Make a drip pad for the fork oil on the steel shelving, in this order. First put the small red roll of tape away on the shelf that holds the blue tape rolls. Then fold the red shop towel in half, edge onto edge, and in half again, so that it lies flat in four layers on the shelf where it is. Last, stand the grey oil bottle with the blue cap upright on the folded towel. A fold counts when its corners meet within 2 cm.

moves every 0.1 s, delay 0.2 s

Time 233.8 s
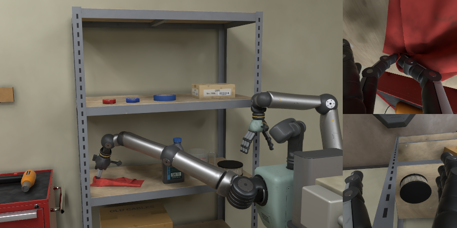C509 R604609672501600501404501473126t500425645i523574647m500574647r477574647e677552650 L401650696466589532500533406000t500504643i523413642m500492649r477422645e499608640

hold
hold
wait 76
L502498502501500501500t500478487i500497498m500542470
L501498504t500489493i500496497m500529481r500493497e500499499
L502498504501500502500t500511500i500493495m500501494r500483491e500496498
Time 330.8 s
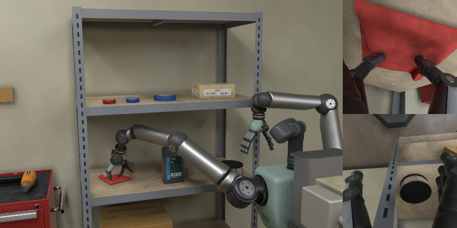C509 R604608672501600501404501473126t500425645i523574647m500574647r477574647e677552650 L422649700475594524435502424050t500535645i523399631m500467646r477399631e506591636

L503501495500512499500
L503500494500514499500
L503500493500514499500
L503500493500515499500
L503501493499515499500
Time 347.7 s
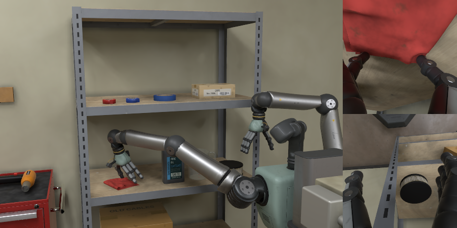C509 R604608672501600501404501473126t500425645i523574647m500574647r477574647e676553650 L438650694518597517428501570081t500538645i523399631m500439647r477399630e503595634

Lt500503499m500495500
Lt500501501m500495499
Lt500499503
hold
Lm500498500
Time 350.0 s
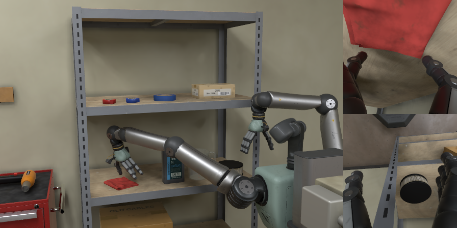C509 R604608672501600501404501473126t500425645i523574647m500574647r477574647e677552650 L438645694519597516428503570097t500551645i523398630m500437647r477398630e503596636

Lt500507500m500506500
Lt500507500m500506500
Lt500506500m500505500
Lm500504499
Lt500503500m500503499
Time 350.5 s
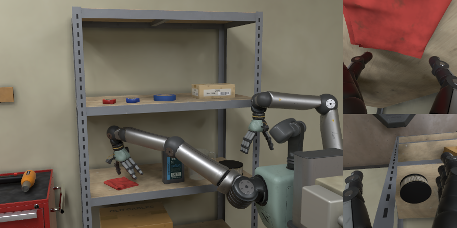C509 R604608672501600501404501473126t500425645i523574647m500574647r477574647e677552650 L438645694519597516428503570099t500563645i523398630m500446647r477398630e503596636

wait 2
Lt500500502m500505500
Lt500497503
Lt500498502
Lt500501501
Lt500503500
Lt500504500
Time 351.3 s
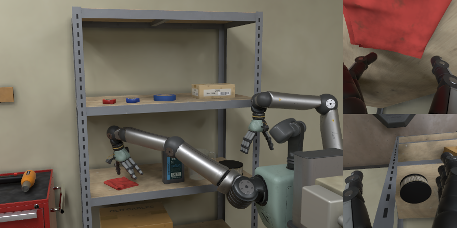C509 R604608672501600501404501473126t500425645i523574647m500574647r477574647e677552650 L438645694519597516428503570096t500568647i523398630m500454647r477398630e503596636

Lt500505499
Lt500505499
Lt500506498
Lt500506498
hold
Lt500502499
L503499499
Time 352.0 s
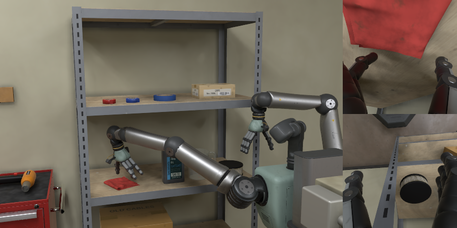C509 R604608672501600501404501473126t500425645i523574647m500574647r477574647e677552650 L438645694519597516428503570103t500575645i523398630m500454647r477398630e503596636

L506501497500501501500
L509503495501503502500
L510504494502504502500
L509506494502503502500
L506508496502502501500
L503508499501501501500
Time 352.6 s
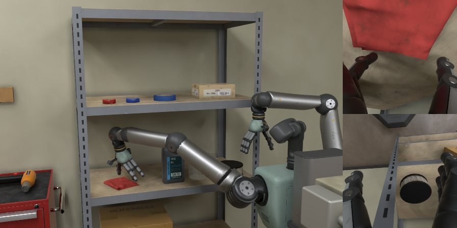C509 R604608672501600501404501473126t500425645i523574647m500574647r477574647e677552650 L440647692518597517431500572104t500575645i523398630m500454647r477398630e505590632

L501505499
hold
hold
Lt500496500
Lt500498499
Lt500497499
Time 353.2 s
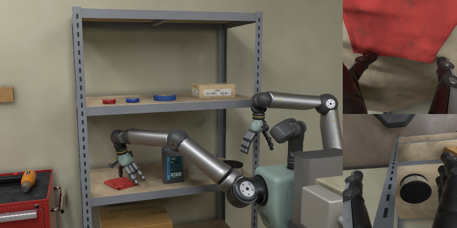C509 R604609672501600501404501473126t500425645i523574647m500574647r477574647e677552650 L441650692517597518432498573103t500575645i523398630m500454646r477398630e506587630

Lt500495500
Lt500493500
Lt500491501
Lt500491500
Lt500490500
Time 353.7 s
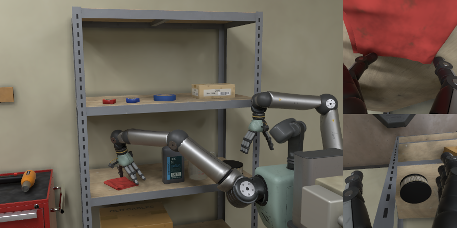C509 R604609672501600501404501473126t500425645i523574647m500574647r477574647e677552650 L441650692517597518432498573096t500568645i523398630m500454646r477398630e506588630

hold
hold
hold
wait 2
L501500499502500501500
L501499499502500502500
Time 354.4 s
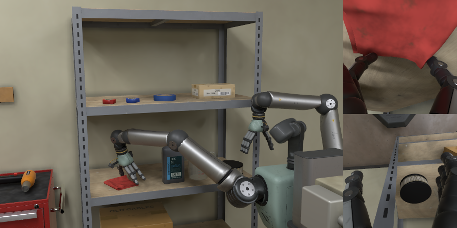C509 R604609672501600501404501473126t500425645i523574647m500574647r477574647e677552650 L441650692517597518432499573085t500557645i523398630m500454646r477398630e506588630

L502499499502500502500
L502499499502500502500
L501499499502500503500
L501499499502500502500
L501499499502500501500
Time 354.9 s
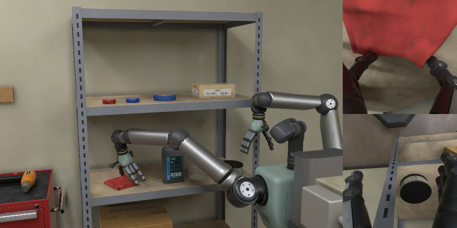C509 R604609672501600501404501473126t500425645i523574647m500574647r477574647e676552650 L441649692514597520432495573085t500557645i523398630m500454646r477398630e507585627

hold
L501500500
hold
Lt500491500
Lt500489500
hold
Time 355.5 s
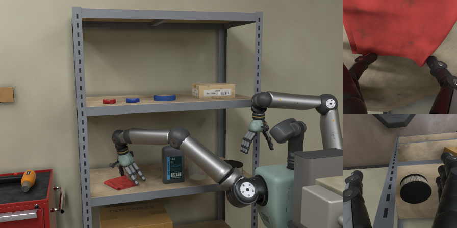C509 R604609672501600501404501473126t500425645i523574647m500574647r477574647e676552650 L441649692513597522432493573084t500555645i523398630m500454646r477398630e507584627

Lt500495500
hold
hold
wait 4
L501500499501500502500
L502499499502500503500
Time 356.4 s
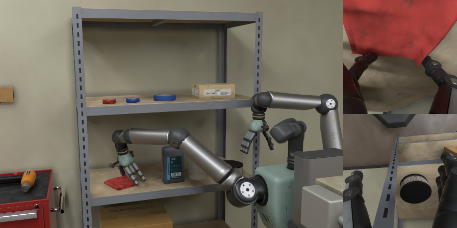C509 R604608672501600501404501473126t500425645i523574647m500574647r477574647e676552650 L441649692513597522432493573075t500547645i523398630m500453646r477398630e507584627

L502499499503500503500
L501499499503500503500
L501499500503500503500
L502499500503500503500
L502499499503500503500
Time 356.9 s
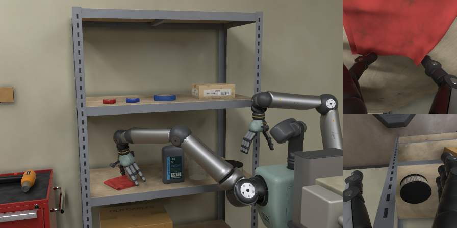C509 R604608671501600501404501473126t500425645i523574647m500574647r477574647e676552650 L441649692509596526433487573076t500547645i523398630m500453646r477398630e509581624

L501499499503500502500
hold
L501500500501500501500
hold
hold
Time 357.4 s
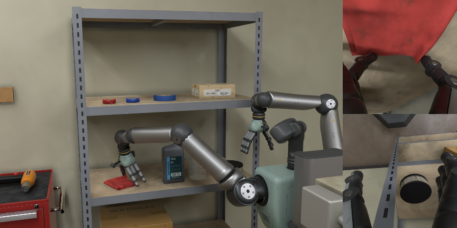C509 R604608672501600501404501473126t500425645i523574647m500574647r477574647e676553650 L441648691507596529433483572075t500547645i523398630m500454646r477398630e510579622

Lt500495500
hold
Lt500495500
hold
hold
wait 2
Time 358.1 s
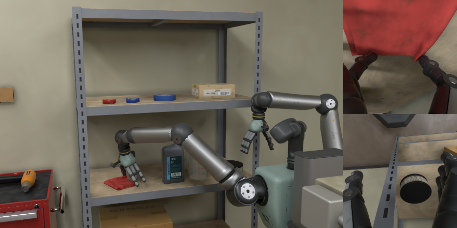C509 R604608672501600501404501473126t500425645i523574647m500574647r477574647e676553650 L441648691506596529433483572070t500541645i523398630m500454646r477398630e510579622

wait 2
L501501500500500500500
L501501500499500499500
L501502500498500498500
L500502500498500498500
L500502500498500498500
L501502500498500498500
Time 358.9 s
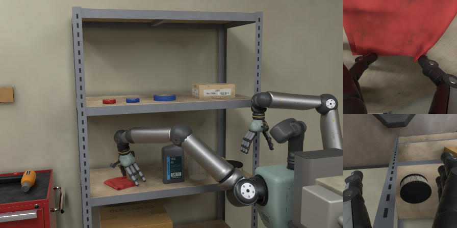C509 R604608672501600501404501473126t500425645i523574647m500574647r477574647e676552650 L441649691509596526433487573070t500541645i523398630m500454646r477398630e509581624

L501502500498500498500
L500502500498500498500
L500502500498500498500
L501502500498500498500
L501502499497500498500
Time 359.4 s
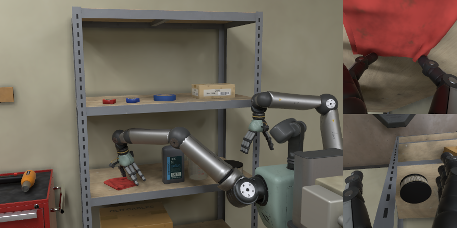C509 R604608672501600501404501473126t500425645i523574647m500574647r477574647e676552650 L441649692513597522432493573069t500541645i523398630m500454646r477398630e508584626

L500502499498500498500
L500503500498500498500
L501502499498500498500
L501503499498500498500
L501504499497500498500
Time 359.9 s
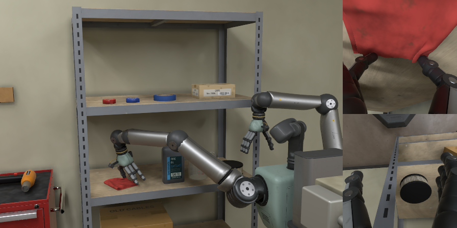C509 R604608672501600501404501473126t500425645i523574647m500574647r477574647e677552650 L441650692517597517432499573069t500541645i523398630m500454646r477398630e506588630

L501504499498500498500
L501504499
hold
hold
hold
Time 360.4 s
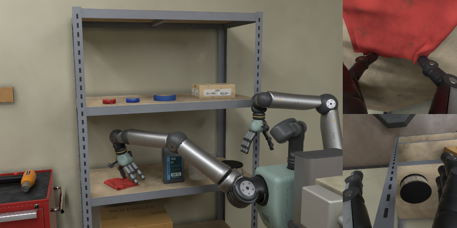C509 R604608671501600501404501473126t500425645i523574647m500574647r477574647e676552650 L441650692519597516432501574069t500541645i523398630m500454647r477398630e505590632

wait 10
L502504499499499500500
L502505498500499500500
hold
hold
hold
hold
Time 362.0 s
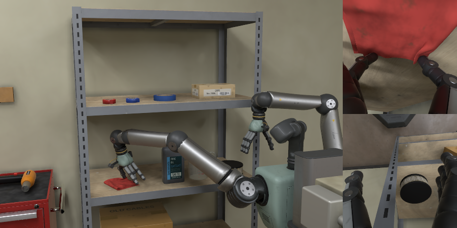C509 R604608671501600501404501473126t500425645i523574647m500574647r477574647e676553650 L441650692518597517432499573069t500541645i523398630m500454646r477398630e505589631

Lm500490500
hold
Lm500491500
Lm500493500
hold
hold
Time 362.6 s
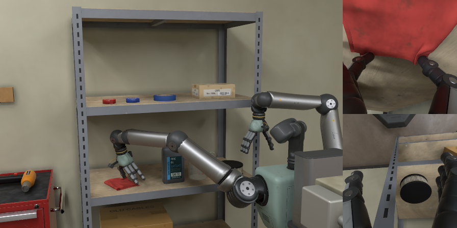C509 R604608672501600501404501473126t500425645i523574647m500574647r477574647e676553650 L441650692518597517432500573076t500541644i523398630m500447647r477398630e505589631

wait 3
Lm500492500
hold
hold
Lm500492499
hold
Lm500494499
hold
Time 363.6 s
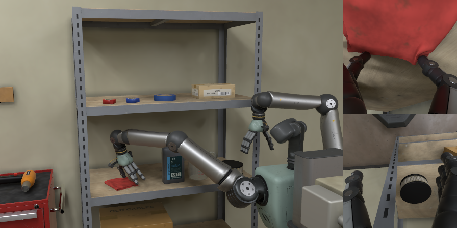C509 R604608672501600501404501473126t500425645i523574647m500574647r477574647e676552650 L441650692518597517432500573084t500540644i523398630m500439647r477398630e505589631

hold
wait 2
L501504499
hold
hold
Le495507500
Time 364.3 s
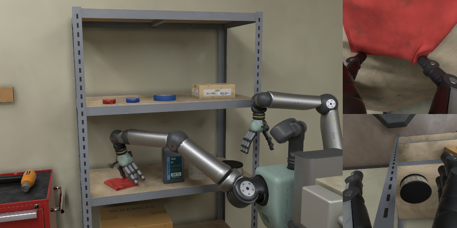C509 R604608672501600501404501473126t500425645i523574647m500574647r477574647e676553650 L441650692518597517432499573088t500540644i523398630m500435646r477398630e505589631

Le493509499
Le493511500
L501504498499500499500e492513501
Le491515501
Le490517502
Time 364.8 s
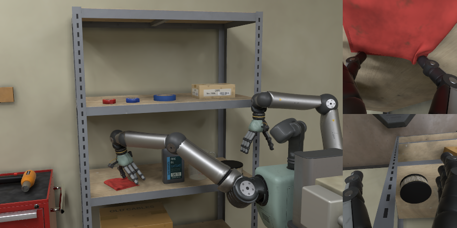C509 R604609671501600501404501473126t500425645i523574647m500574647r477574647e676552650 L441650692517597517432499573088t500540644i523398630m500435646r477398630e504591630

Le489519502
L501503499497500498500
L501502499496500496500
L501502499496499496500
L501501499495500496500
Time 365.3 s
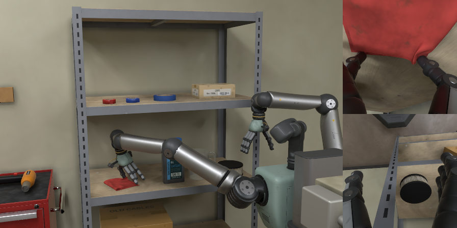C509 R604608671501600501404501473126t500425645i523574647m500574647r477574647e676552650 L441650692518597515432501574087t500540644i523398630m500435646r477398630e500597630

L501501499495500495500
L501501499495500495500
L501500498495500496500
L502500498495500496500
L501501496495499496500e502524521
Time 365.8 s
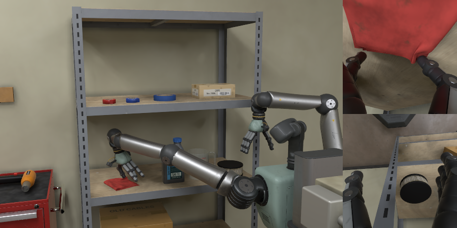C509 R604608672501600501404501473126t500425645i523574647m500574647r477574647e676552650 L440649692525596508433511573087t500539644i523398630m500435646r477398630e498607637

L502500497496499497500e505519522
hold
Le502506507
hold
hold
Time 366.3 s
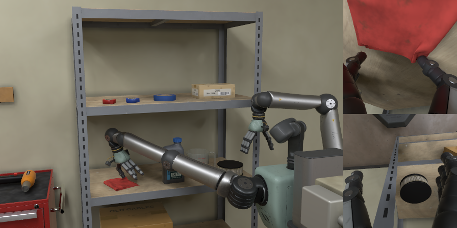C509 R604609672501600501404501473126t500425645i523574647m500574647r477574647e677552650 L440648692528596505433516572087t500540645i523398630m500435646r477398630e499614644

L505500501501500500500e505486499
L505498500503500501500e509469496
L504496497503500503500e510464491
L504494497504500505500e509466487
L504493498505500505500e509472486
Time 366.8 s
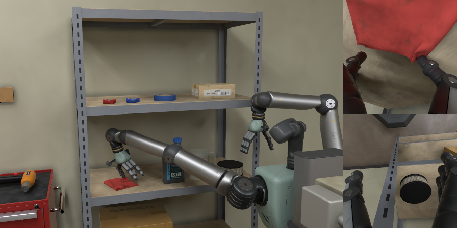C509 R604608672501600501404501473126t500425645i523574647m500574647r477574647e677552650 L440648692527596508433514573088t500540645i523398630m500435646r477398630e501607643

L503492498504500505500e507478488
L502493498504500505500e506482489
L503494499504500504500e505487491
Le502494495
hold
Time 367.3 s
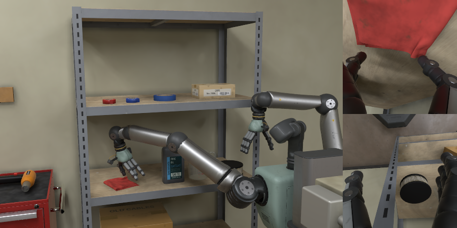C509 R604609672501600501404501473126t500425645i523574647m500574647r477574647e677552650 L441645692519597516432502573088t500541645i523398630m500435646r477398630e506591635

L501499499
hold
Lt500497500m500507501
Lt500484500m500509501
Lm500509501
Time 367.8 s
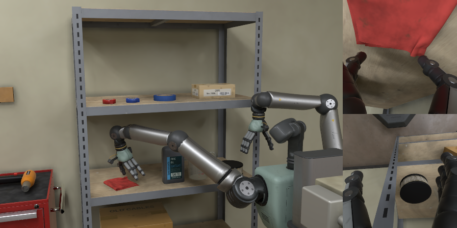C509 R604609672501600501404501473126t500425645i523574647m500574647r477574647e677552650 L441645692518597517432500573088t500541645i523398630m500435646r477398630e507589634

Lm500507500
Lm500506500
hold
hold
hold
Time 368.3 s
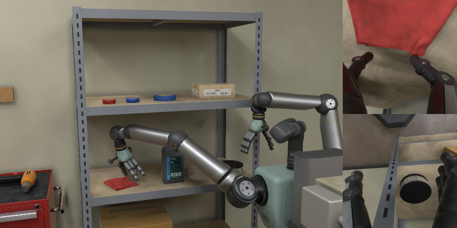C509 R604608672501600501404501473126t500425645i523574647m500574647r477574647e677552650 L441645692518597517432500573059t500525645i523398630m500448647r477398630e507589634

hold
Lm500501499
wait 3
L502501497501500502500
L503504494502499503500
L504505494503499502500
L504507496502500502500
L502508498501500502500
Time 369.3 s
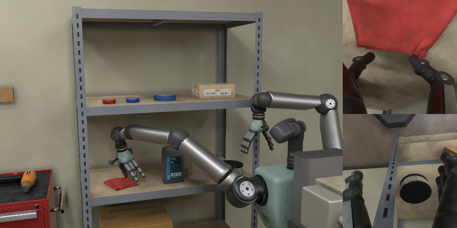C509 R604608672501600501404501473126t500425645i523574647m500574647r477574647e677552650 L441646690515597519431497572058t500525645i523398630m500449646r477398630e508585629

L502507499501500501500
L502503500
hold
hold
hold
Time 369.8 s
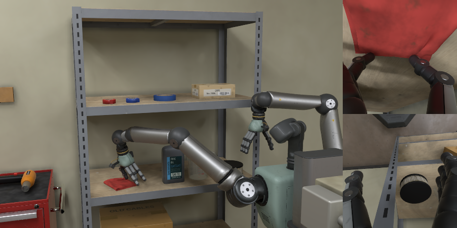C509 R604608672501600501404501473126t500425645i523574647m500574647r477574647e677552650 L442649690514597521431495572058t500525645i523398630m500449646r477398630e508584627

Lt500520500
Lt500524501
Lt500524500
Lt500520499
Lt500516499
hold
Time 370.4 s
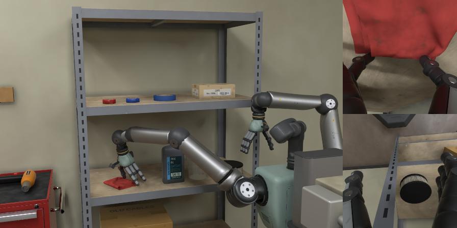C509 R604609672501600501404501473126t500425645i523574647m500574647r477574647e677552650 L442649690514597520431495572079t500546646i523398630m500449646r477398630e508584628

hold
hold
hold
hold
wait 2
L501494499
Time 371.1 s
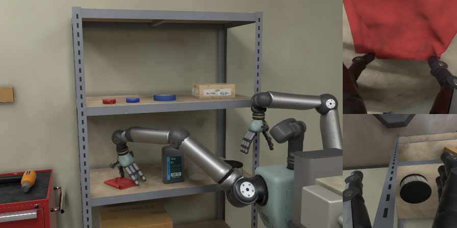C509 R604609672501600501404501473126t500425645i523574647m500574647r477574647e677552650 L442649690514597520431495572092t500559645i523398630m500449646r477398630e508584628

L501489499
L501486499
L502486499
L502491499
hold
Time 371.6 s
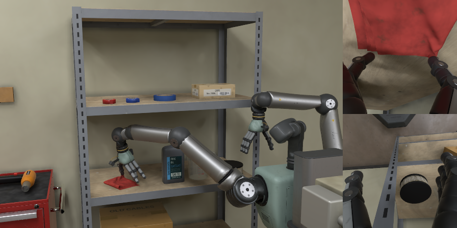C509 R604609672501600501404501473126t500425645i523574647m500574647r477574647e677552650 L441645690514597521431495572093t500559645i523398630m500449646r477398630e508584628

L501499499
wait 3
Lt500498500m500496501
hold
Lm500496501
Lm500496501
